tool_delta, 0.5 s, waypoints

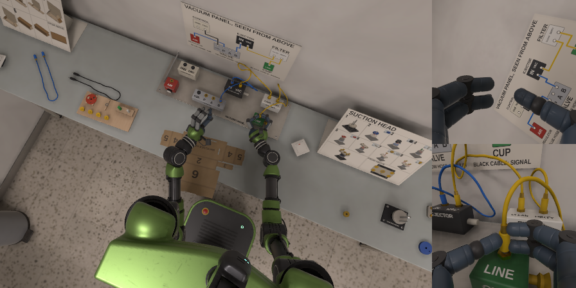R 223 1373 471, 13 5 99, 99 -7 -13, 4, tips 0 -10 127, 12 11 130, -12 11 130. L -26 1114 404, 47 -51 72, 44 84 31, 23, tips 0 20 130, 12 -20 131, -12 -19 131. Base. Camera 1438, 0 97 23, 100 0 0

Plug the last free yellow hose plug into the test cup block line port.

R483499497500499500496t500516489i500486492m500485491 L500501501500499499501t500501500i500500500m500500500 B500500500
